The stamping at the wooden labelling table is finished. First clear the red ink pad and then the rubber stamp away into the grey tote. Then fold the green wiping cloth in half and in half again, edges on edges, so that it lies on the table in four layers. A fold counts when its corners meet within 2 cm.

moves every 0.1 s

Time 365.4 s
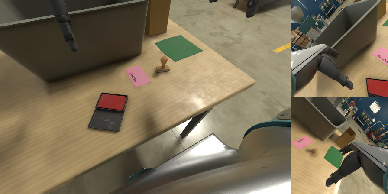C555 R557531345500600500455500589096t515488623i521606624m504606625e620521291 L452541326500600500545500411096t515512623i521394624m504394625e407511261 E473555

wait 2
R500501501
R501502501499501502500
R501503502498501503500
R501504503498501504500e502507500
R500506503498501505500e502509500
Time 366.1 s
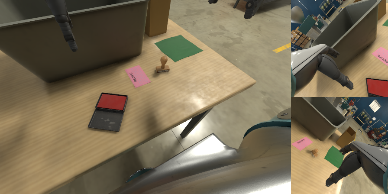C555 R557532346497600498456500590096t515488623i521606624m504606625e620523291 L452541326500600500545500411096t515512623i521394624m504394625e406511261 E473555

R499506503498502506500e502512501
R498508505497502507500e501514503
R496508506496501507500e500515505
R493509505496500508500e498514508
R489510506495500508500e497516508
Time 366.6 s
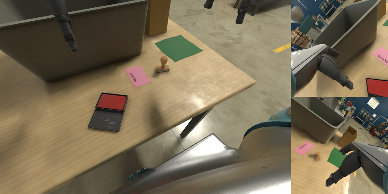C555 R555537348483598492458500591096t515488623i521606624m504606625e620531293 L452541326500600500545500411096t515512623i521394624m504394625e406511261 E473555

R486509506495499509500e495515511
R482509506495498508500
R477508506495498508500e490514516 Le500501499
R473506506495497507500e491504514
R471504503496496506500e489502515
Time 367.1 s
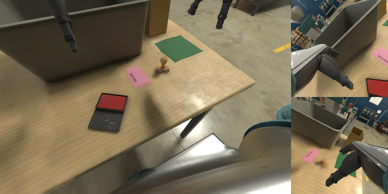C555 R544541351470594482455502589096t515488623i521606624m504606625e616538301 L452541326500600500545500411096t515512623i521394624m504394625e406512261 E473555

R466503502497495505500e483504521
R464501503497494504500e482500521
R463499500497494503500e480495521
R463496498498494501500e481490519
R463495497500495499500e480485518
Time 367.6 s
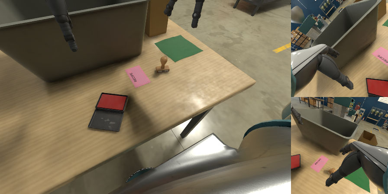C555 R525541351467591474446504584096t515488623i521606624m504606625e606537312 L452541326500600500545500411096t515512623i521394624m504394625e406511261 E473555

R464495496501496497500e479483517
R466494496502496496500e480479514
R470493496503497495500e481474511
R474492496504498494500e482471507 Le501499500
R478492497504499493500e483470504
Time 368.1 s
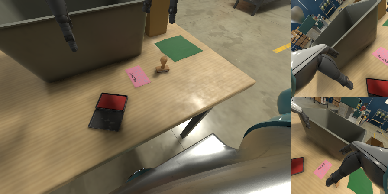C555 R509537350476594475441506580096t515488623i521606624m504606625e595525319 L452541326500600500545500411096t515512623i521394624m504394625e406511261 E473555

R482492499505501493500e485470501
R487492501506502493500e486469498
R491491502507503493500e488471496
R495491503507504493500e490473494
R497491504506504493500e491473492
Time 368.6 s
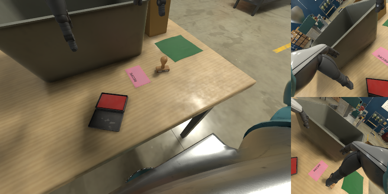C555 R503533351489598486445505583096t515488623i521606624m504606625e588509318 L452541326500600500545500411096t515512623i521394624m504394625e407511261 E473555

R500490505506504494500e493474490
R502490505506505495500e494477490
R504491505506505495500e495480490
R504492505505504496500e496483491
R504493505504504497500e497487492
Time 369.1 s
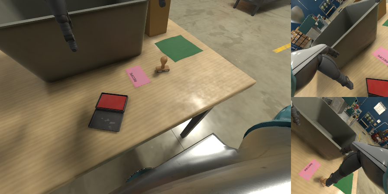C555 R504529353497600496452502587096t515488623i521606624m504606625e585498313 L452541326500600500545500411096t515512623i521394624m504394625e406511261 E473555

R504494504503503498500e498490493
R503496502502502498500e499493495
R501497501
hold
hold
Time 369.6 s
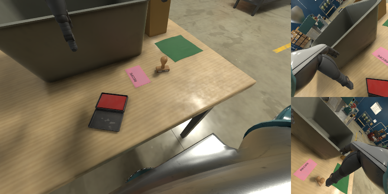C555 R505526355500600500455500589096t515488623i521606624m504606625e584495311 L452541326500600500545500411096t515512623i521394624m504394625e407511261 E473555

R499501501 L499500499
R496501508t500506501i500494501m500494500 L492500495
R492502517t500511501i500489501m500488500e489507511 L483500489
R486505526t500507502i500495501m500496500 L473500483
R483507533t500519502i500489502m500493500 L467500479
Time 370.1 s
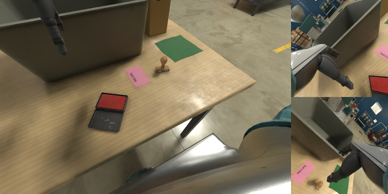C555 R503527360500600499455501589087t515496624i521597626m504598625e580497315 L447541323500600500545500411096t515512623i521394624m504394625e400512257 E473555

R481511537501500500500t500503500i500498500m500497500 L461500475
R481516537t500508501i500494501m500496500 L457500473
R487525526t501520499i499486500m500492500 L456500472
R494530513t500495499i500503499m500499500e497509506 L456500471
R499529503t500504500i500498500m500496500 L457500471
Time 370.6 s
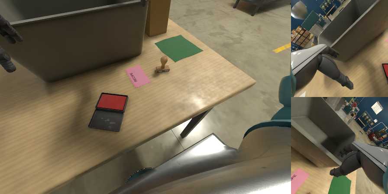C555 R495538376501600500455501589058t516514626i521585627m504591625e570501321 L424541308500600500545500411096t515512623i521394624m504394625e384517238 E473555

R500524500t500485498i501509498m500504500 L456500471
R500520500i500504499 L456500472
R501515500m500503500 L457500472
R502507496i500502500 L462500475
R503502491 L467500478
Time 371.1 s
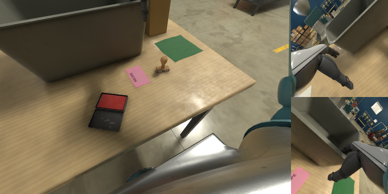C555 R495547376500600500455500589079t515500624i521594625m504594625e572504322 L401541293500600500545500411096t515512623i521394624m504394625e374523216 E473555

R504500487 L474500483
R506500485 L480500488
R506500483 L487500492
R506500482e511496494 L492500495
R506500482e510496494 L496500497
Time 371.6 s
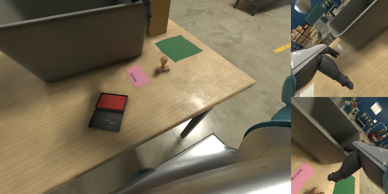C555 R497547369500600501455499589081t515500624i521596625m504596625e578503320 L392541287500600500545500411096t515512623i521394624m504394625e373526207 E473555

R506500482m500498500e510498495
R506500483i500497500e511499495 L500499500
R506500483m500497500e510499495
R506500485i500496500e508499496 Le500497499
R505500488
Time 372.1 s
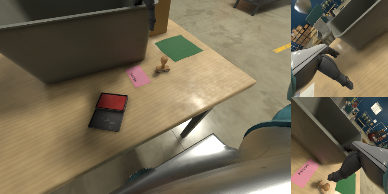C555 R501547359500600500455500589081t516500624i521596625m504595625e583502317 L391541287500600500545500411096t515512623i521394624m504394625e373525206 E473555

R503500491i499496501
R502500494
R501500497
hold
Rm499500500
Ri500496500
R500499500t500498500i500498501m500502500
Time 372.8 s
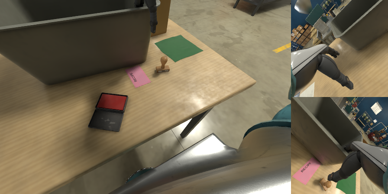C555 R501547357500600500455500589080t516500624i521595625m504594625e584502317 L391541287500600500545500411096t515512623i521394624m504394625e373525206 E473555

R499491503t500493500i500503501m500508500
R497481507i500504501
R496469506i500505500m500505500
R497463502500499501500i500503499
R496469495501493501500e499490494
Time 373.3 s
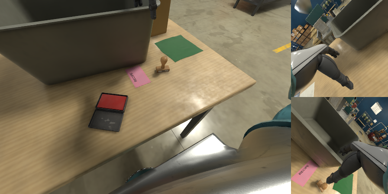C555 R500535358500600500455500589093t515493624i521601626m504601625e581499316 L391541287500600500545500411096t515512623i521394624m504394625e373525206 E473555

R494480489502486501500
R493488486502482501500i500503499
R493492485502481501500
R493495484502481501500
R493498483501481500500
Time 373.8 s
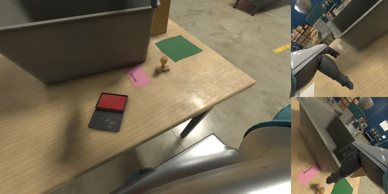C555 R496528351498600503430496571092t515492624i521598627m504601625e583500315 L391541287500600500545500411096t515512623i521394624m504394625e373525206 E473555

R493500484501481500500
R493502484501481501500
R493504484501481501500e503506502
R493506485501481500500e501505502
R492509485501481500500
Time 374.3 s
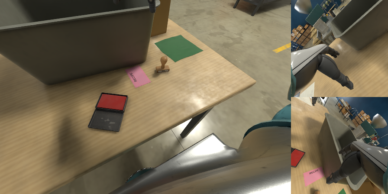C555 R493530343496600505410494543092t515492624i521598627m504601625e585503317 L391541287500600500545500411096t515512623i521394624m504394625e372525206 E473555

R492512486500482500500
R492513487500482500500
R492514487501481500500
R491516487501481500500
R491517488501481500500
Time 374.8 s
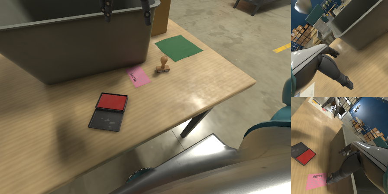C555 R488537336494600505401494510092t515492624i521598627m504601625e583508320 L391541287500600500545500411096t515512623i521394624m504394625e373525206 E473555

R492518488501481500500
R492518488501481500500e491508507
R492519488500481500500e490508507
R492519488500482500500
R492520488501482500500
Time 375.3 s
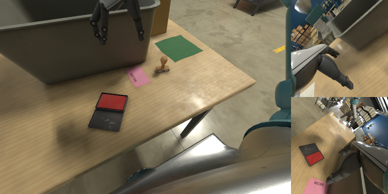C555 R484546330493600504403494475092t515492624i521598627m504601625e579514324 L391541287500600500545500411096t515512623i521394624m504394625e373525206 E473555

R492520487501481500500
R492520487501481500500
R492520487501481501500
R493520488501481501500
R493520488501481500500e484510506
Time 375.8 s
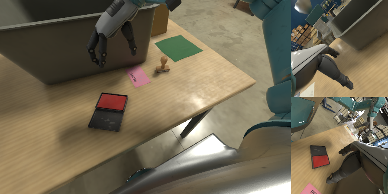C555 R480556323491600504416495446092t515492624i521598627m504601625e572521328 L391541287500600500545500411096t515512623i521394624m504394625e373525206 E473555

R493520488501482500500e484508505
R493521487501482501500
R493521487501481501500
R493521488501481501500
R493521487501481501500
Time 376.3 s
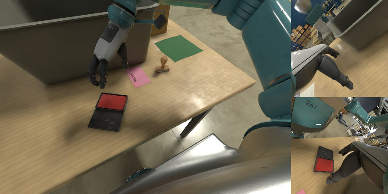C555 R476568316489599502442495419092t515492624i521598627m504601625e563527331 L391541287500600500545500411096t515512623i521394624m504394625e373525206 E473555

R493521487501481501500
R493520488501482501500e480510502
R494520488501482501500e481509501
R495518489500484501500e482508500
R496516490500486501500e484509500
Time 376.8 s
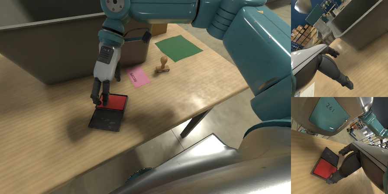C555 R472578310486599500469495405092t515492624i521598627m504601625e553533332 L391541287500600500545500411096t515512623i521394624m504394625e373525206 E473555

R496512492501489501500
R497509495501492501500
R498505497500494500500
R499504498500496500500
hold
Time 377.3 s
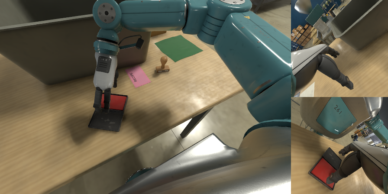C555 R471583307485599498486496401092t515492624i521598627m504601625e548536332 L391541287500600500545500411096t515512623i521394624m504394625e373525206 E473555

R500501499
hold
hold
R498508504
R496516508
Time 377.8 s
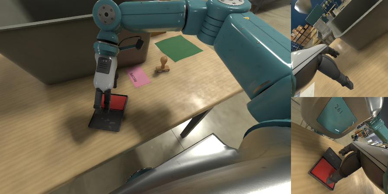C555 R470584307485599498486496401092t515492624i521598627m504601625e547537332 L391541287500600500545500411096t515512623i521394624m504394625e373525206 E473555

R495523510
R495524511
R497523508
R498519504e497506499
R499513502
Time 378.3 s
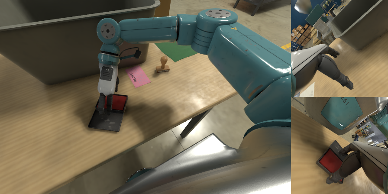C555 R468596311485599497486495401092t515492624i521598627m504601625e545543332 L391541287500600500545500411096t515512623i521394624m504394625e373525206 E473555

R499508501
R500505501
hold
Ri500504498
hold
Rt500504501m500498500
Rt500506500i501501499m500495500
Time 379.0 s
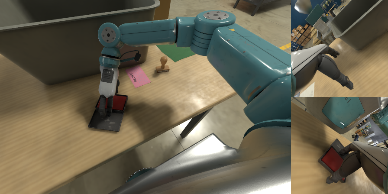C555 R468598312485599497486495401092t515493624i521599626m504601625e544544332 L391541287500600500545500411096t515512623i521394624m504394625e372525206 E473555

hold
Rm500495500
Rt500505500m500495500
Rt500506500i500502499m500495500
Rt500507500i500506498m500495500
